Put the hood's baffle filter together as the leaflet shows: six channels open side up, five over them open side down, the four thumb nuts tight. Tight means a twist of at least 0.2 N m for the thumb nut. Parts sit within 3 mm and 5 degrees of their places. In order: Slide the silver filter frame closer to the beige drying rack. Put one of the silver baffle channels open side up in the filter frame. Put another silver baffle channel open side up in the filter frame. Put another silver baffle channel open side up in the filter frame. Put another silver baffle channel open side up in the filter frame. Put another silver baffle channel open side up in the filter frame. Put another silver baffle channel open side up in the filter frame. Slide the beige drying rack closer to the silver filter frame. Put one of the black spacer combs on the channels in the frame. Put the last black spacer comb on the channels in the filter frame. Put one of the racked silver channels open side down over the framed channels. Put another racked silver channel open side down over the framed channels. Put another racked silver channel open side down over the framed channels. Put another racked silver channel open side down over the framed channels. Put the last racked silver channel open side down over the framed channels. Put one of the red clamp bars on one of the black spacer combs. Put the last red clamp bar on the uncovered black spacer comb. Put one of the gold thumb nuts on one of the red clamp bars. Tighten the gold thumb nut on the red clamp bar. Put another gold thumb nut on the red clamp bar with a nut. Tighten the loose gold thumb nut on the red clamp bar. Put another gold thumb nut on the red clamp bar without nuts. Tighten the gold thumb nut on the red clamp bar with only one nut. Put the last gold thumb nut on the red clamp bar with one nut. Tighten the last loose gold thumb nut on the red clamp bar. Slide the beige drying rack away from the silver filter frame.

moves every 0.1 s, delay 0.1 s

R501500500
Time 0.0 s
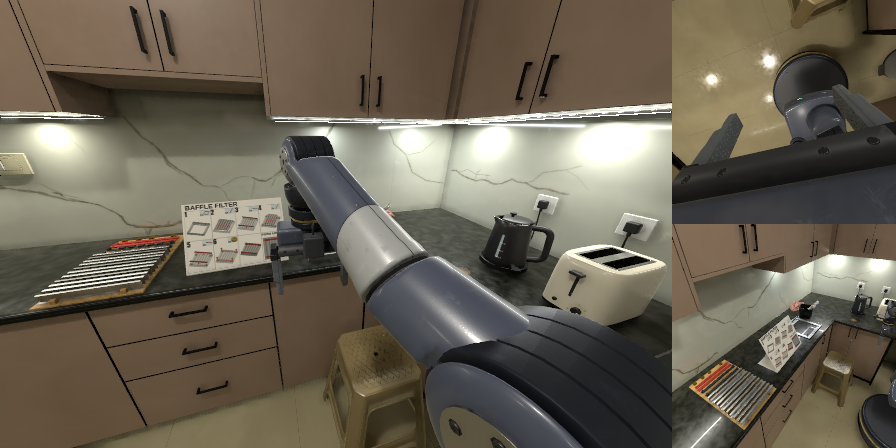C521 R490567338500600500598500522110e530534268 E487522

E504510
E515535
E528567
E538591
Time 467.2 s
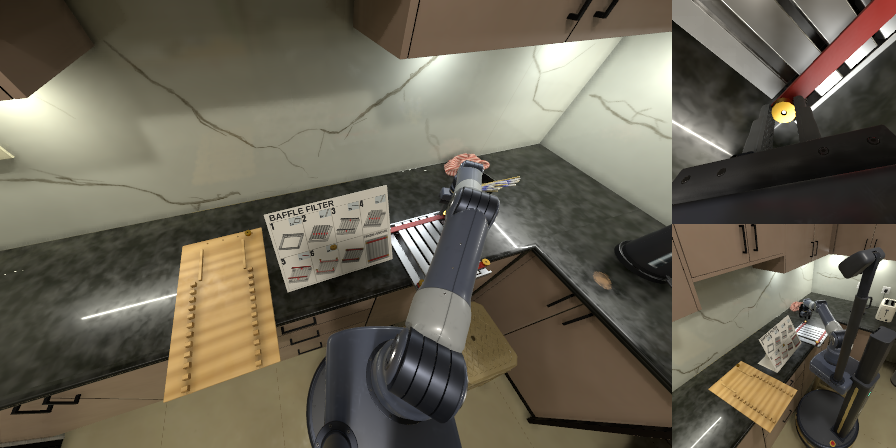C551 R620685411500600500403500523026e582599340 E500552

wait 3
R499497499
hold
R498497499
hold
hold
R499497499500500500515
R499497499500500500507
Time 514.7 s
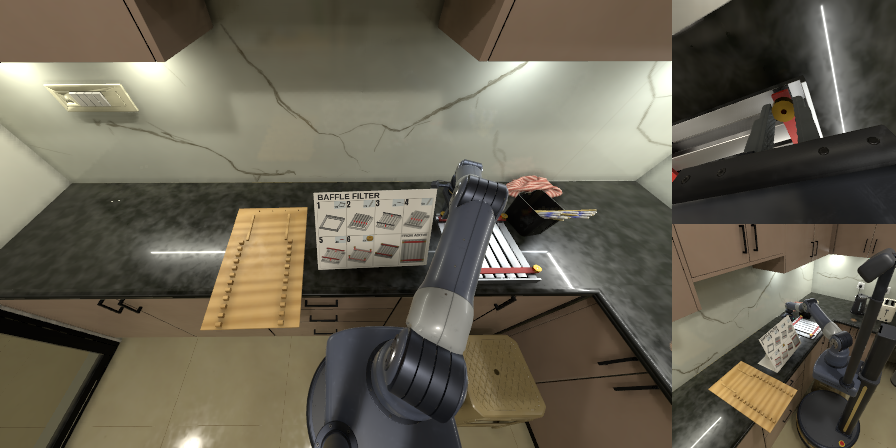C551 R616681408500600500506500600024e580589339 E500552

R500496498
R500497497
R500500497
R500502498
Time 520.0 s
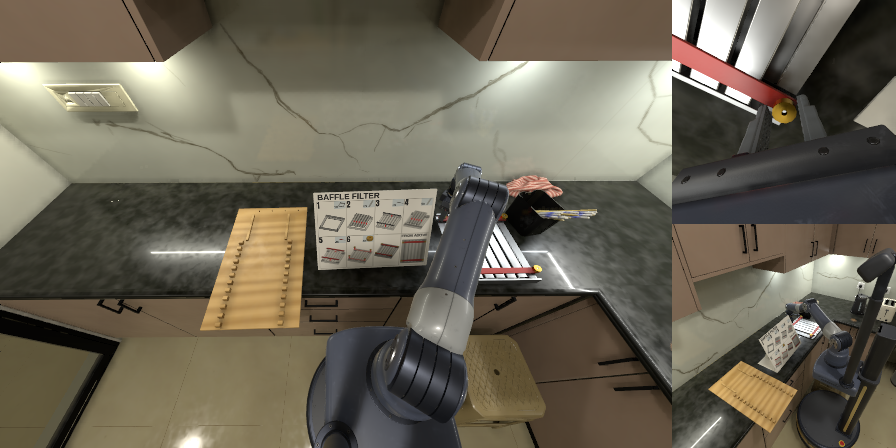C551 R616684407500600500441500420033e580589339 E500552

R500499499500445500500
R500499499500445500500
R499500499500446500500
R499499499500446500500
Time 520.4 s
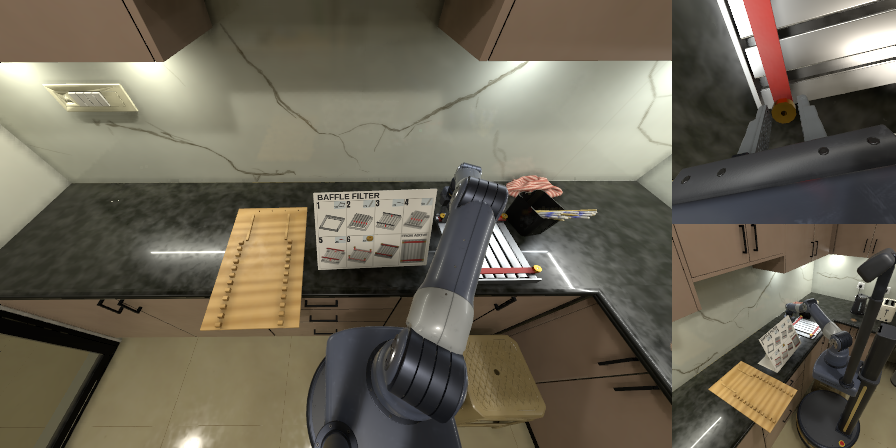C551 R616684407500600500518500402033e580590339 E500552

R500499499500446500500
R500499499500446500500
R500499498500446500500
R500499499501446500500
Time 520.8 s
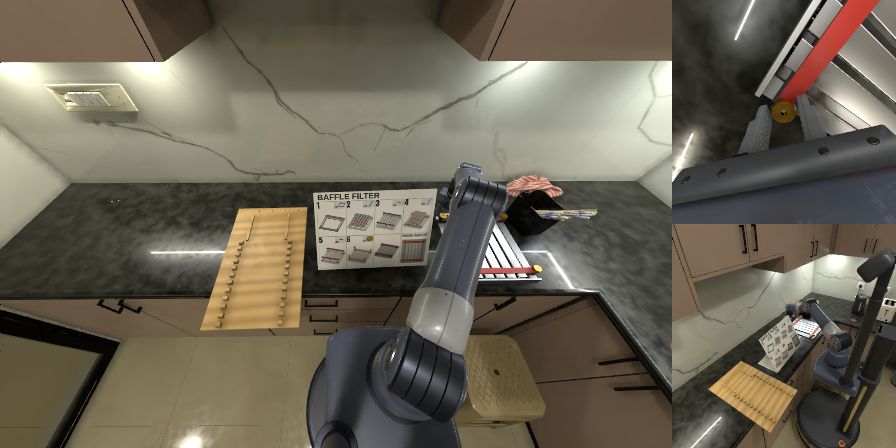C551 R616684407500600500585500447033e580590339 E500552

R500499499501446500500
R500499499500446499500
R500499500500446499500
R499499500500446500500
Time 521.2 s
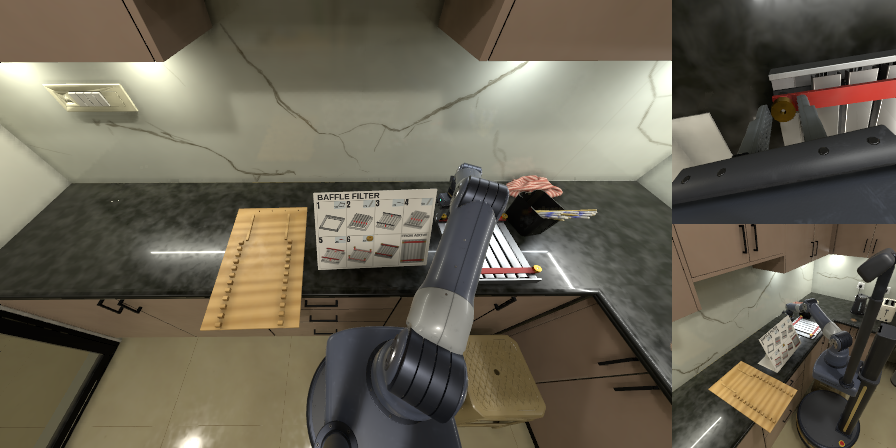C551 R616684407500600500599500515033e580589339 E500552

R499500499500446500500
R500500499500446500500
R500499499500446500500
R500499499500447500500
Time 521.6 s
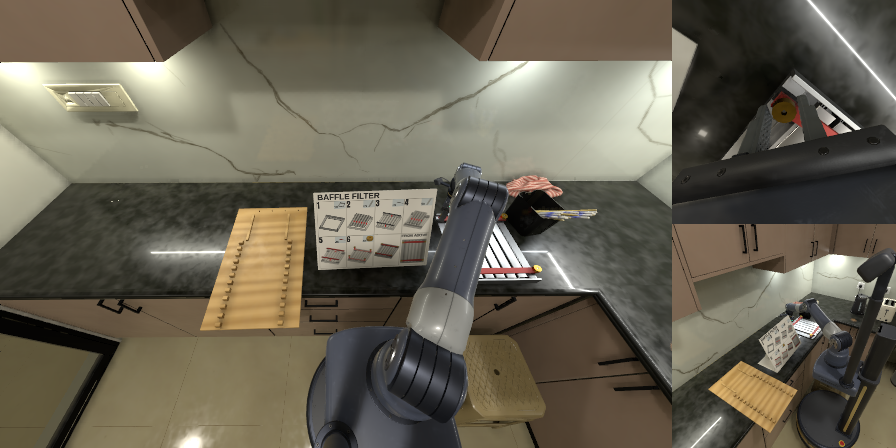C551 R616684407500600500547500588033e580590339 E500552

R499499499500447499500
R499499499500446499500
R500499499500446500500
R500499499500449500500
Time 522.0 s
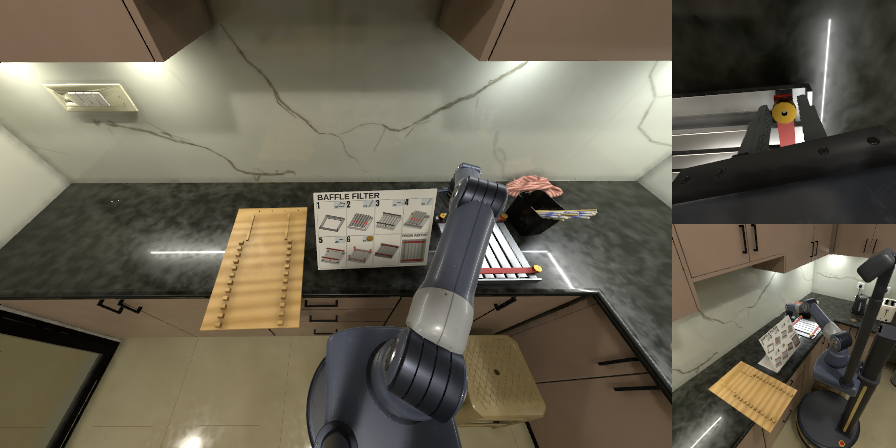C551 R616684407500600500468500595033e580589339 E500552

R500499499500468500500
R499498499500493500467
R500499499501522500500
R500499499501543500500
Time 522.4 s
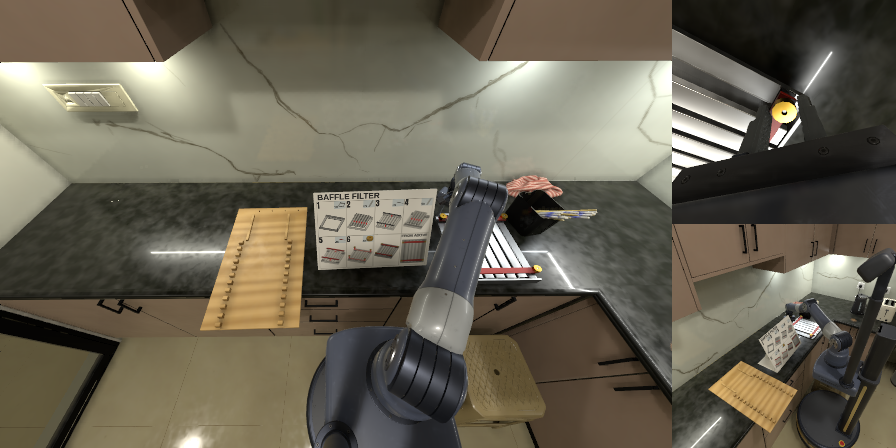C551 R616684407500600500429500570030e580589339 E500552

R500499499500553500500
R500499499500555500500
R500499499500555500500
R500499498500555501500
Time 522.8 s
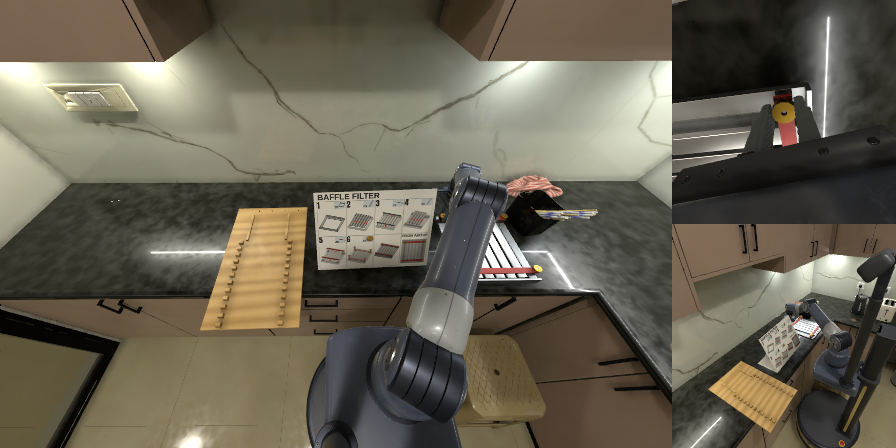C551 R616684407500600500493500600026e580589339 E500552

R500499498500554500500
R500499498500554500500
R500499498500554500500
R500499498500554500500
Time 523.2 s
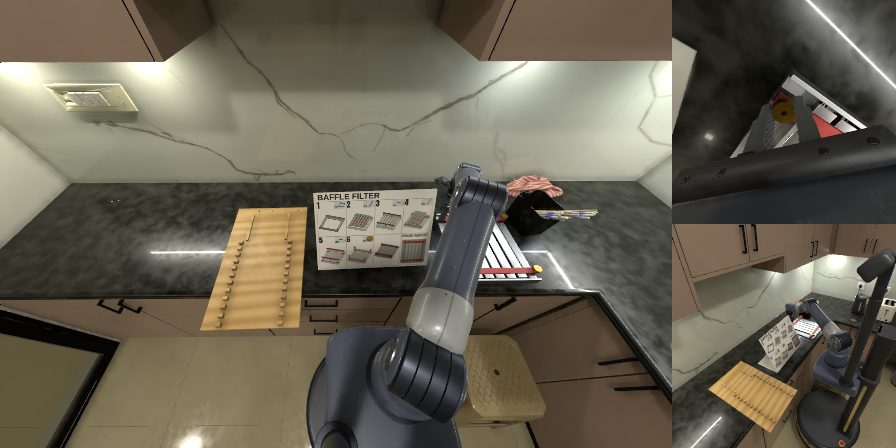C551 R616684407500600500568500573026e580589339 E500552

R500499498500554500500
R500499498500554500500
R500499498500555500500
R500499498500554500500
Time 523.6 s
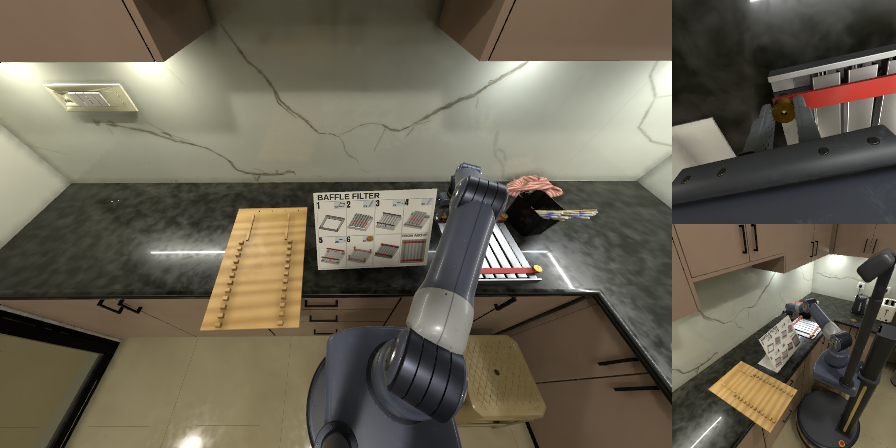C551 R616684407500600500600500500025e580589339 E500552

R500499498500554500500
R500499499500555500500
R500499499500554500500
R500499499500554500500
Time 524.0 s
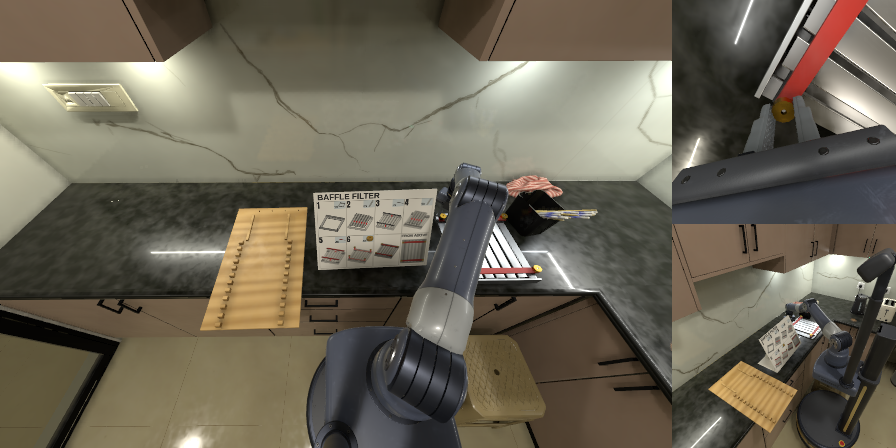C551 R616684407500600500567500426024e580589339 E500552

R500499499501554500500
R501499498501554500500
R501499498500554500500
R501499498500554500500
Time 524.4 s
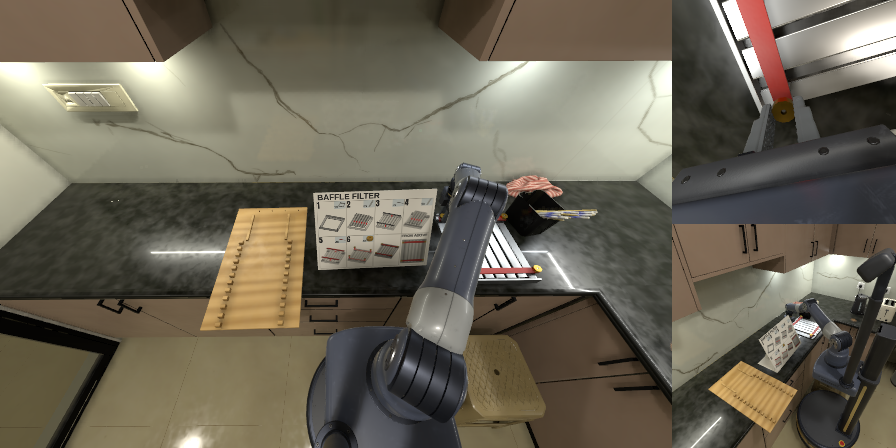C551 R616684407500600500492500400024e580589339 E500552

R501499498501555500500
R501499498501555500500
R501499498500554500500
R501499498500554500500
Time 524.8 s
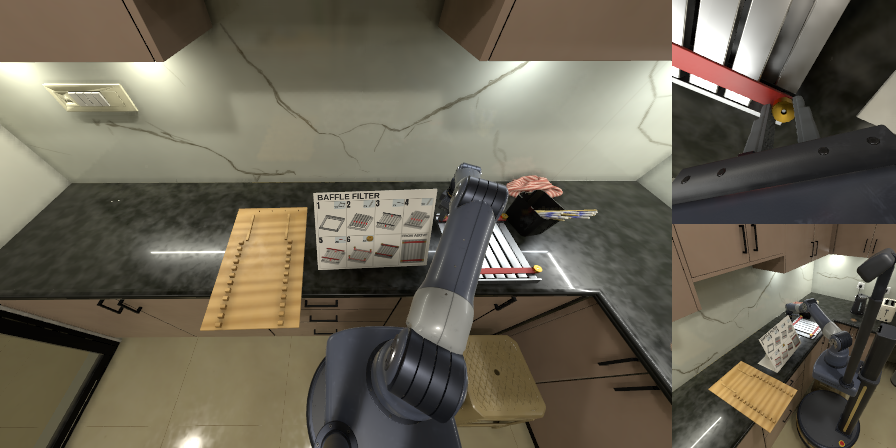C551 R616684407500600500421500438024e580589339 E500552

R501499498500554500500
R500499498500551500500
R500499498500532500500
hold
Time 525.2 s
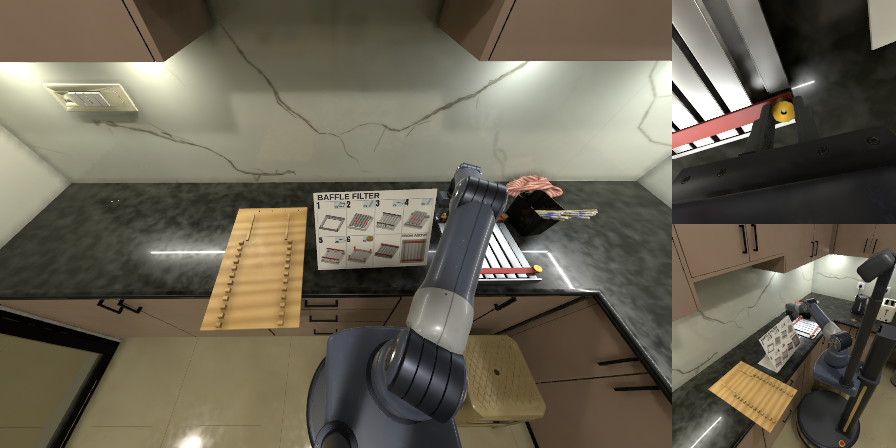C551 R616684407500600500400500505024e580589339 E500552

hold
hold
R500499498500500500514
R500499498500500500509
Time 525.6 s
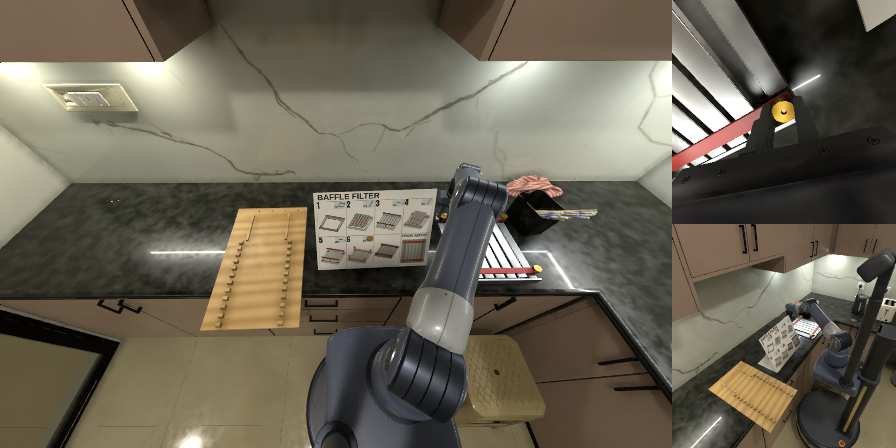C551 R616684407500600500403500523024e580589339 E500552

hold
hold
R500499499500487500500
R500499499500465500500
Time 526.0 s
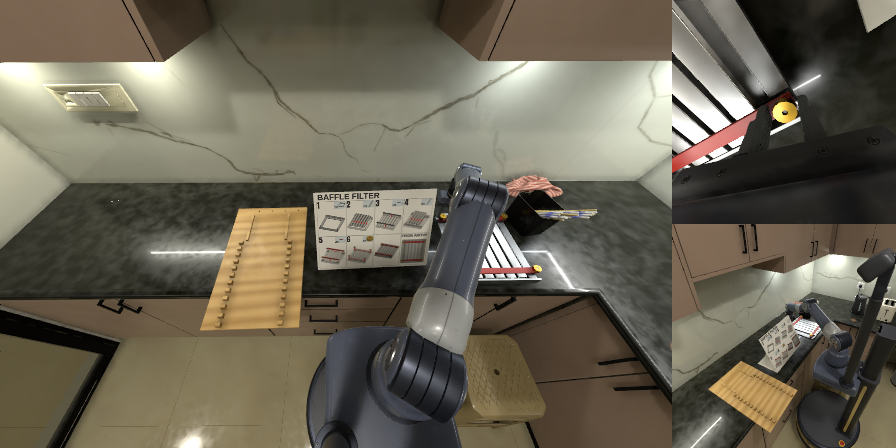C551 R616684407500600500402500521033e580589339 E500552

R500499499500451500500
R499499499500446500500
R499499499500445500500
R499499499500446500500
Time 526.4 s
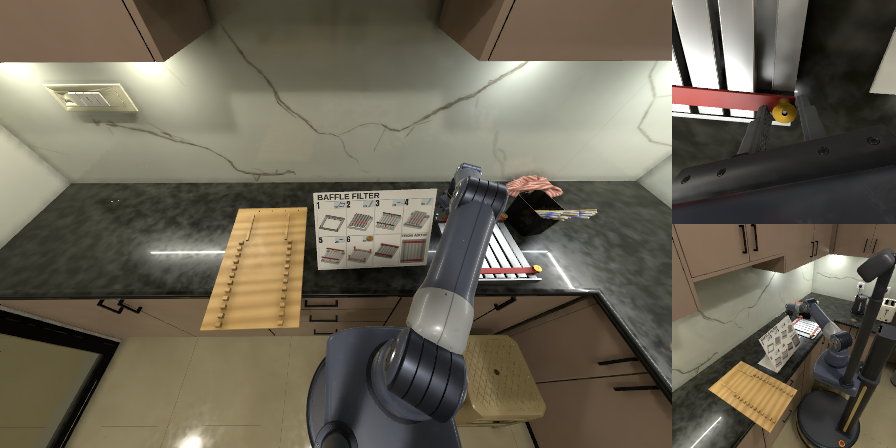C551 R616684407500600500413500451033e580589339 E500552

R499499499500446500500
R500498499500446500500
R500498499500446500500
R500499499500445500500
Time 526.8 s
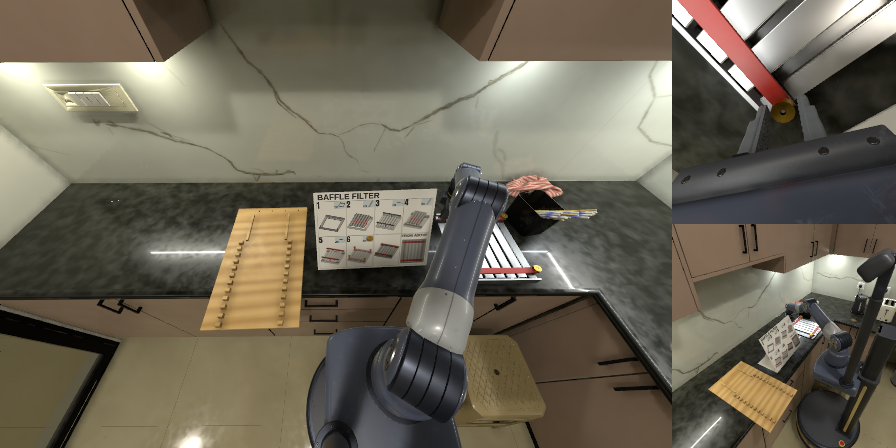C551 R616684406500600500467500406033e580589339 E500552

R500500499500446500500
R499500499500447500500
R499499499500446500500
R500499500500446500500
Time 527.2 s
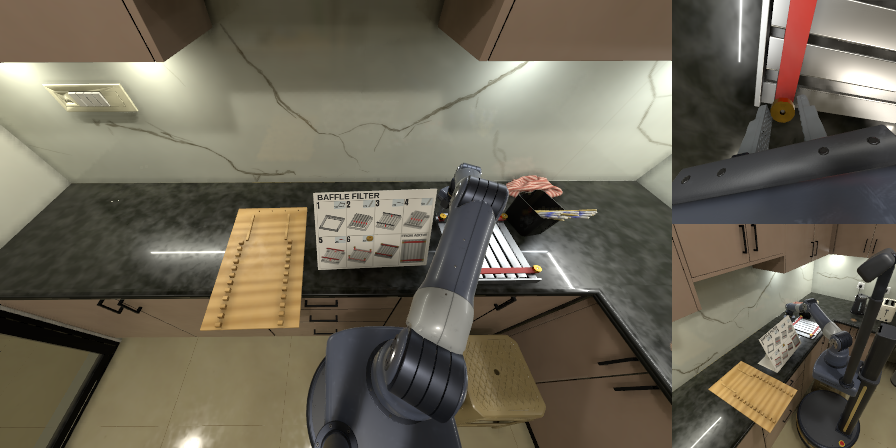C551 R616684406500600500555500417033e580589339 E500552

R500499500500446500500
R500499499500445500500
R499499499500446500500
R499499499500446500500
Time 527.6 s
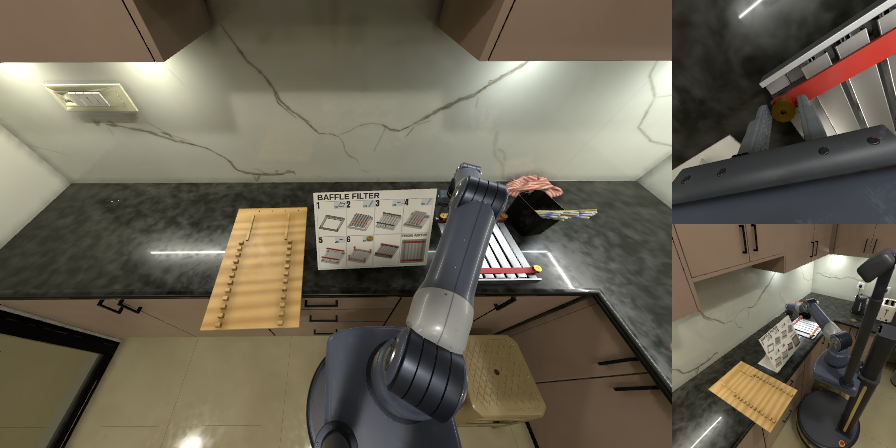C551 R616684407500600500599500484033e580589339 E500552

R499499499500445500500
R500499499500447500500
R500499499500446500500
R500499499500446500500
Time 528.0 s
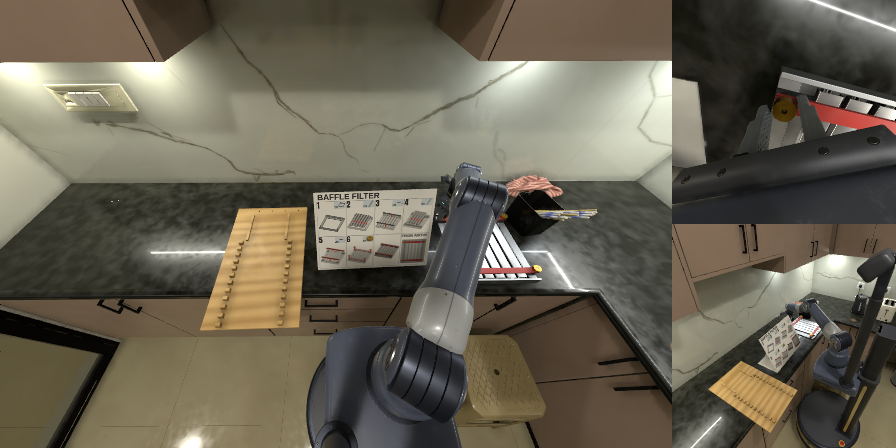C551 R616684407500600500579500562033e580589339 E500552

R500499499500446500500
R500499499501446500500
R500499499501445500500
R500499499500445499500
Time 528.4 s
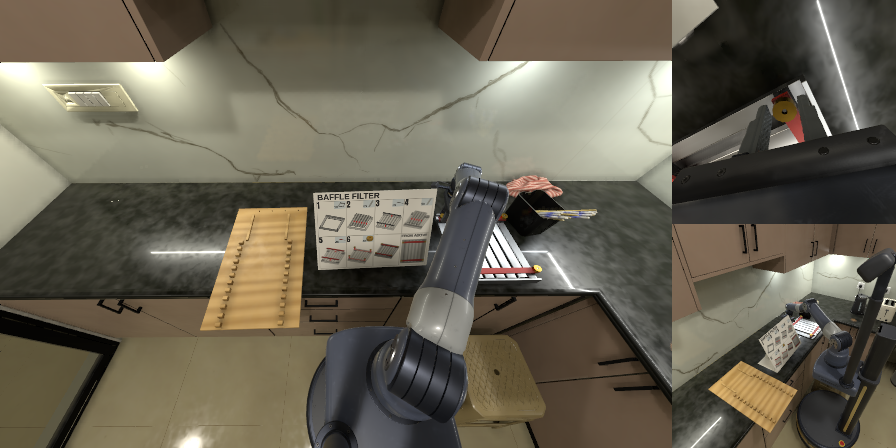C551 R616684407500600500508500600033e580589339 E500552

R500499500500446499500
R499499500500446500500
R500499499500458500500
R500499499500481500500
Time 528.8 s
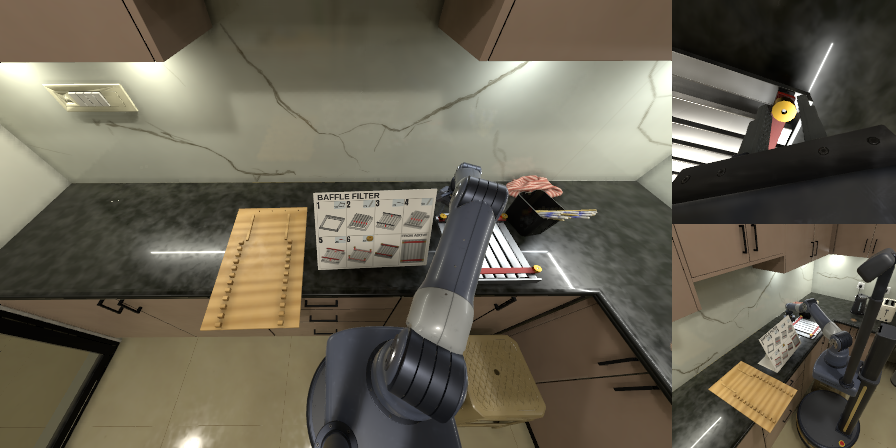C551 R616684407500600500434500575033e580589339 E500552

R500499499500508500467
R499499499500534500500
R499499499500549500500
R500499499501553500500
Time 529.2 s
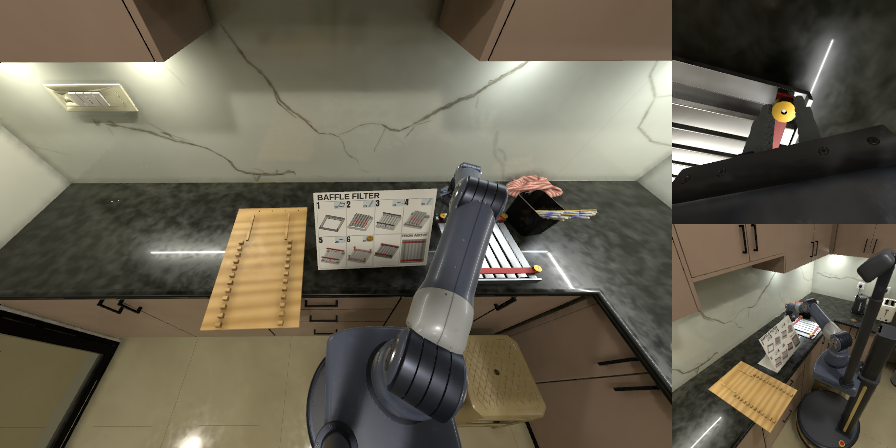C551 R616684407500600500454500589025e580589339 E500552

R500499499501554500500
R501499499500554500500
R501499498500555500500
R500499498500554500500
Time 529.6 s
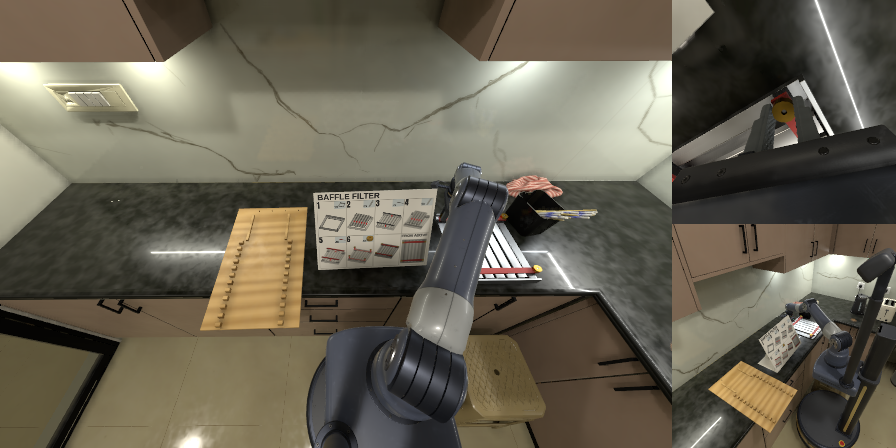C551 R616684407500600500534500594024e580589339 E500552

R500499498500554500500
R500499498500554500500
R500499498500555500500
R500499498500554500500
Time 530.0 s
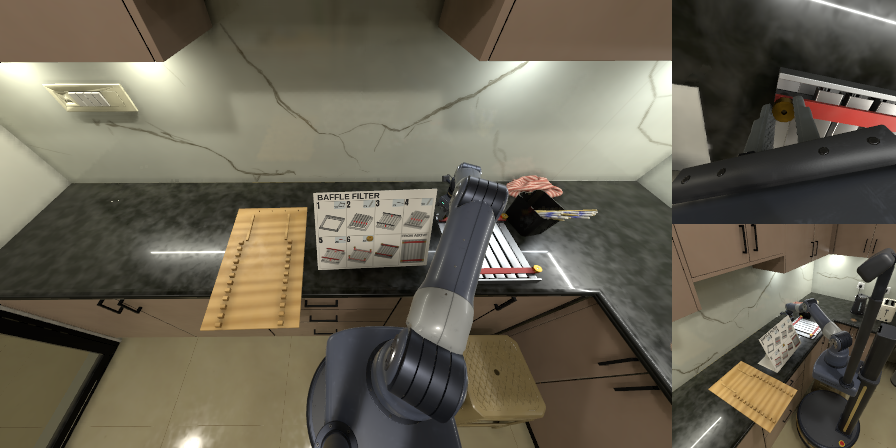C551 R616684407500600500592500539024e580589339 E500552

R500499498500554500500
R500499498500554500500
R500499498500554500500
R500499498500554500500
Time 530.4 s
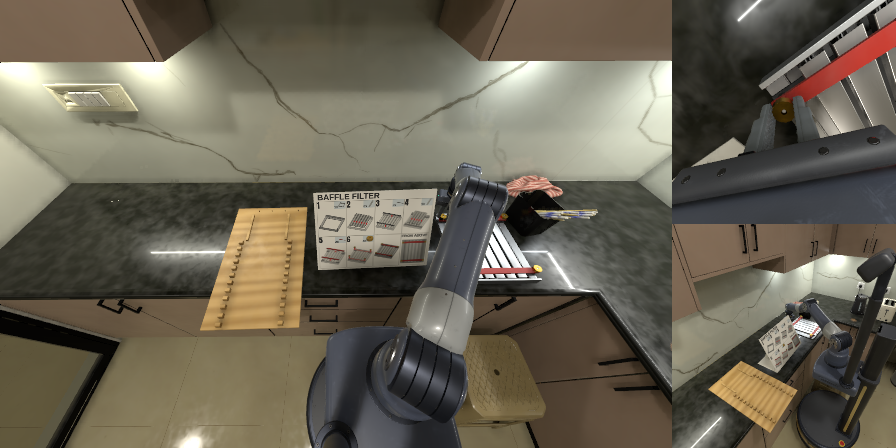C551 R616684407500600500591500459024e580589339 E500552

R500499498500554500500
R500499498500555500500
R500499498500555500500
R500499498500554500500
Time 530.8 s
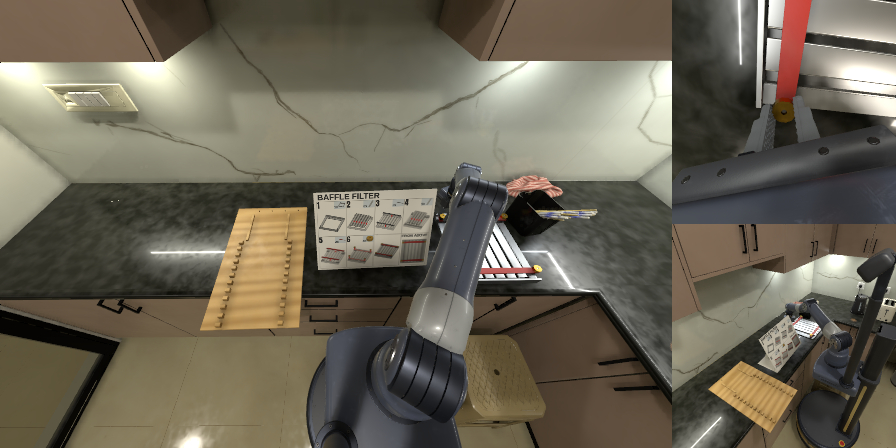C551 R616684407500600500532500405024e580589339 E500552

R500499498500554500500
R500499498500554500500
R499499498500554500500
R499499499500555500500
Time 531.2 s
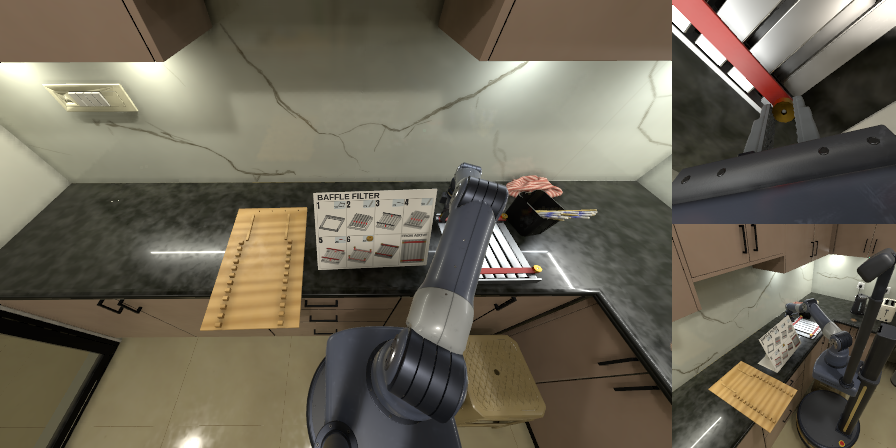C551 R616684407500600500453500412024e580589339 E500552

R500499499500555500500
R500499499500554500500
R500499499500553500500
R500499499500554500500
